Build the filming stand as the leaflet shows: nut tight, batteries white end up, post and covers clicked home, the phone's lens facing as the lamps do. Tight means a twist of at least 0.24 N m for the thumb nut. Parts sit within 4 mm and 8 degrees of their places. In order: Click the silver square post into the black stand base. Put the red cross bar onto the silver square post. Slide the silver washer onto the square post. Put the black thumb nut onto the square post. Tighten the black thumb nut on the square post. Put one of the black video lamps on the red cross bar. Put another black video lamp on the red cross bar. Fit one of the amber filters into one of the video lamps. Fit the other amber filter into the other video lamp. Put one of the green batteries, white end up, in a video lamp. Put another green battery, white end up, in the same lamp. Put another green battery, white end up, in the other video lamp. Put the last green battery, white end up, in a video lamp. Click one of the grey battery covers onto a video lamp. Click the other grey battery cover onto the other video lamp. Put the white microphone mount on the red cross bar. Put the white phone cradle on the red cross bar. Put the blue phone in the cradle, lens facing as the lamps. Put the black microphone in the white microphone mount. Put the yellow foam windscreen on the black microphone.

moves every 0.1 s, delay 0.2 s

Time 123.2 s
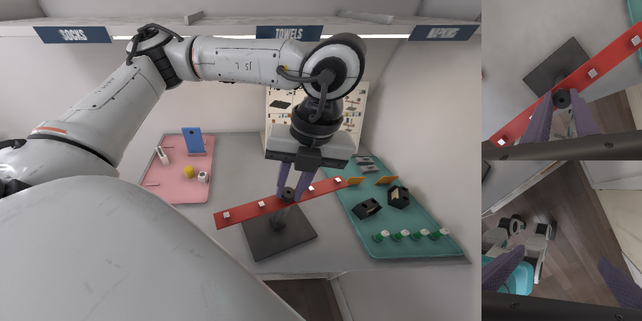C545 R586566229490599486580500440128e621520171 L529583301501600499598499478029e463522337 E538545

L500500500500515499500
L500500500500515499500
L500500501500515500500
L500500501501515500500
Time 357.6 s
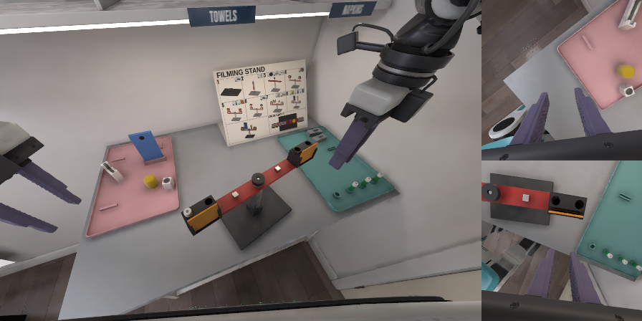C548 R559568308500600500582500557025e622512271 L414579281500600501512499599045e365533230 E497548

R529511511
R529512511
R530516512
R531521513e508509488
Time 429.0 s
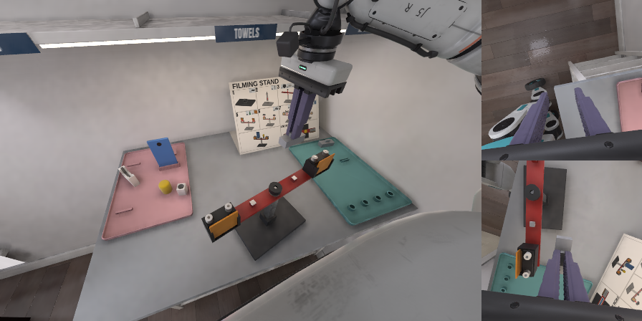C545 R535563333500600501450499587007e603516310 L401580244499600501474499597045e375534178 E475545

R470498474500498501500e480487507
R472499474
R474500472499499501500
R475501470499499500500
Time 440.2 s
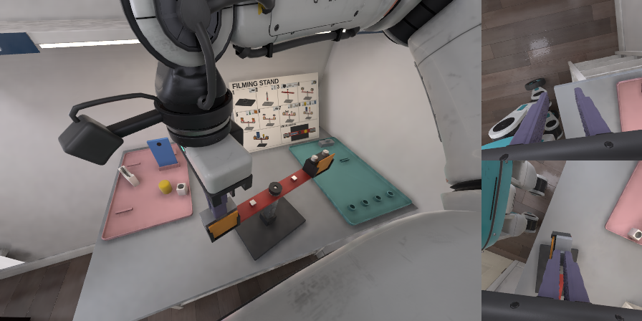C545 R492569285500600501445499584008e560499317 L401580244500600501474499597045e375534178 E475545

hold
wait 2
R500488500
R501478501
R502483503
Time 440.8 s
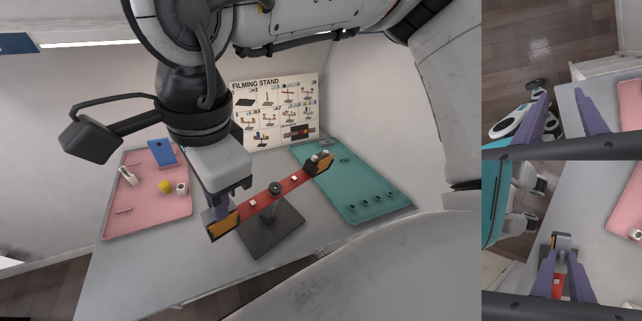C545 R492569285500600501445499584020e560499317 L401580244500600501474499597045e375534178 E475545

R503495507500501499500
R504501516
R505503525501502499500
R507504534501502499500
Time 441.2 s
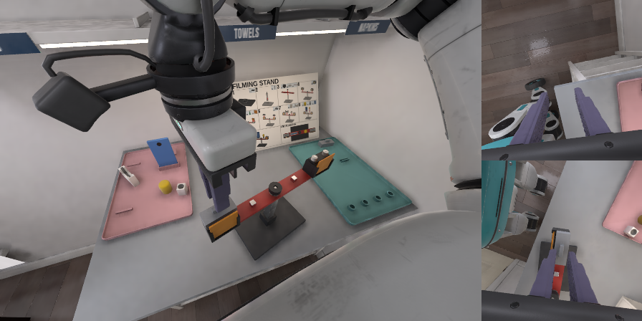C545 R493562286500600501446499584020e561498316 L401580244500600501474499597045e375534178 E475545

R510504540501502498500
R515504543e520510503
R520505543501502499506
R522506537501502498500
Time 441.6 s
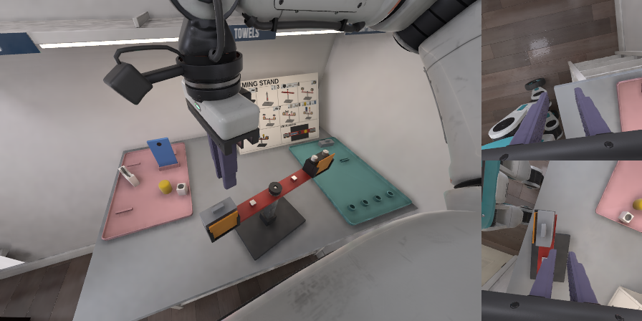C545 R496564300502600501448500585020e567502318 L401580244500600501474499597045e375534178 E475545

R523507531502502498500
R525507528502503498495
R529508525501503498500
R531509524501503498500e524508495
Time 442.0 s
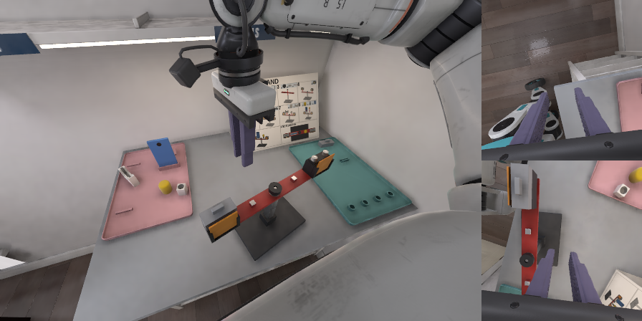C545 R506566317504600502450500587026e577507319 L401580244500600501474499597045e375534177 E475545

R533511523502503498504
R535513522502503497500
R537516522501503497506
R538516523501503498500
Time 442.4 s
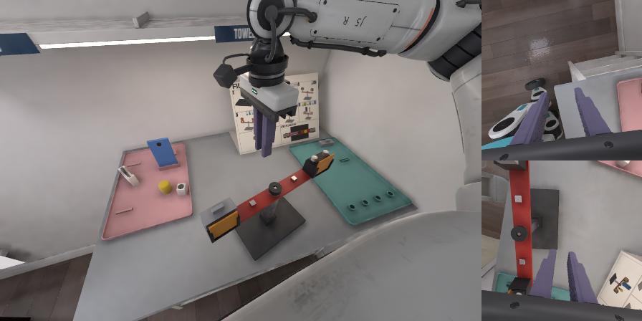C545 R519571328507600504455500589020e588512317 L401580244500600501474499597045e375534178 E475545

R539517523501503498500
R539517522501503497500
R538517522501503497500e520510489
R538516524502503498500
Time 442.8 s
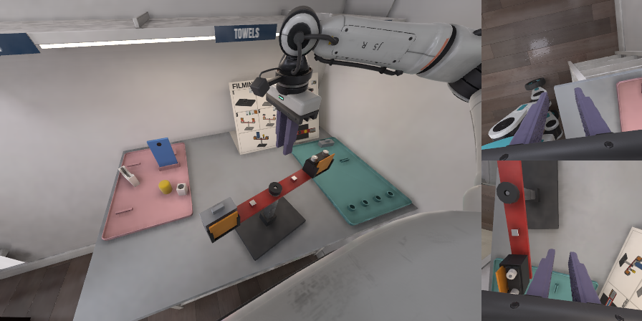C545 R536578338510599504459500591026e600519313 L401580244500600501474499597045e375534178 E475545

R538514525502503498500
R536514525501503497500
R534514526501503497500
R534514525501503498500
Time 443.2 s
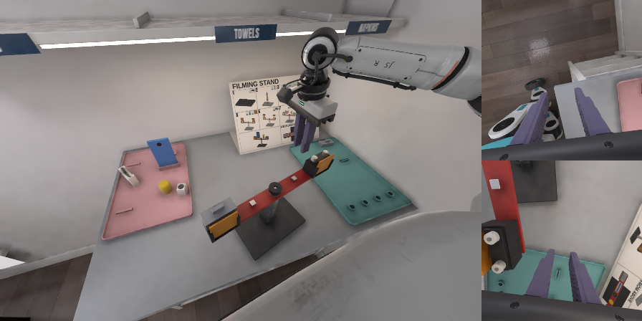C545 R553585348513599505463500593026e608524308 L401580244500600501474499597045e375534178 E475545

R533513524502503498500
R531513523502503497500
R528512524501503497500
R529513525501502498500e499500501
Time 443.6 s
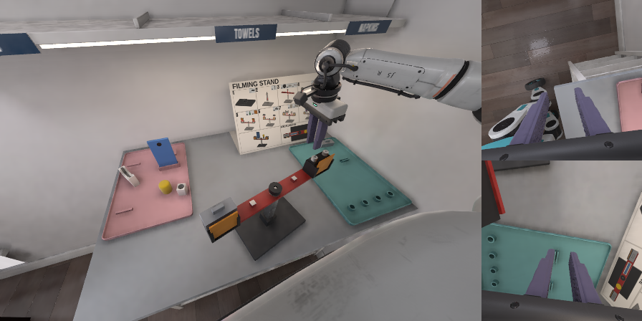C545 R568591359517598506468500595026e611528306 L401580244500600501474499597045e375534178 E475545

R530513525501502498500
R529511525502502498500
R526511525502502498500
R524510524501502498500
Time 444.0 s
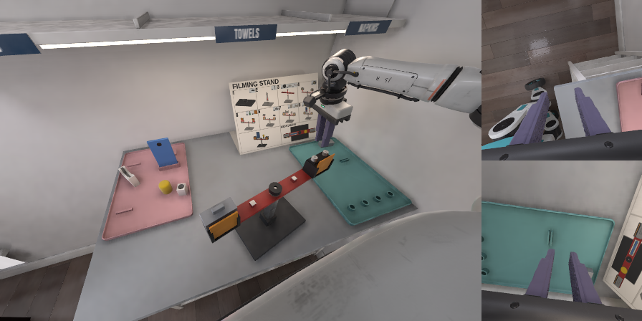C545 R581597370520598505471501596026e611529307 L401580244500600501474499597045e375534178 E475545

R523510523501502498500
R520511523501502498500
R516511524501502498500
R512510525
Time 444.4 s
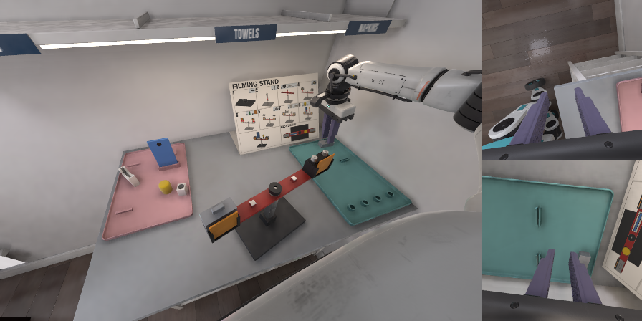C545 R593602381523597506474500597026e607530310 L401580244500600501474499597045e375534178 E475545

R510509525501501499500
R510509525501501499500
R509508523501501499500
R505504514
